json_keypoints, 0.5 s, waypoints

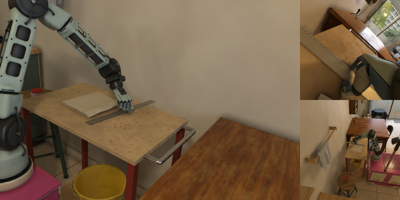R 738 -259 798, 0 -1 -100, -13 -99 1, 20, tips 14 16 91, 14 59 92, 5 37 56, -8 34 51, -17 33 46. Camera -99 -902 1304, 79 48 -38, 55 -83 10
{"arm": {"points": [737.7, -258.4, 918.4, 740.4, -239.6, 798.3, 735.2, -278.9, 798.6], "thumb": [13.6, 15.9, 91.2], "index": [14.3, 59.4, 91.9], "middle": [5.2, 36.8, 56.0], "ring": [-8.1, 33.5, 50.8], "little": [-17.5, 32.8, 45.7]}}

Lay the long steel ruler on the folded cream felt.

{"arm": {"points": [737.6, -259.1, 941.4, 739.5, -247.7, 821.3, 736.0, -272.4, 821.5], "thumb": [14.2, 19.0, 89.7], "index": [15.0, 53.9, 90.4], "middle": [5.2, 36.8, 54.2], "ring": [-8.1, 33.6, 50.0], "little": [-17.1, 32.7, 44.4]}}
